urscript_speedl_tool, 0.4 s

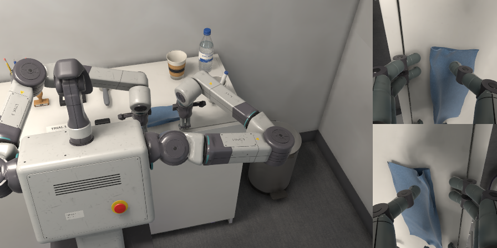R -5 1276 1282, -9 93 36, 22 37 -90, 42, tips 0 -30 146, 12 29 146, -12 29 146. L -170 1277 1241, -8 93 36, -21 -37 90, 42, tips 0 30 145, 12 -29 146, -12 -29 146. Camera 2104, 1 71 70, 100 -1 0

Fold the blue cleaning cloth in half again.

speedl(in_tool([-0.001, 0.034, -0.045, 0.00, 0.00, 0.00]), a=5) # right
rq_move(169) # right
set_thumb([0.000, 0.000, 0.000]) # right
set_index([0.000, 0.000, 0.000]) # right
set_middle([0.000, 0.000, 0.000]) # right
speedl(in_tool([0.000, -0.034, -0.046, 0.00, 0.00, 0.00]), a=5) # left
rq_move(170) # left
set_thumb([0.000, 0.000, 0.000]) # left
set_index([0.000, 0.000, 0.000]) # left
set_middle([0.000, 0.000, 0.000]) # left
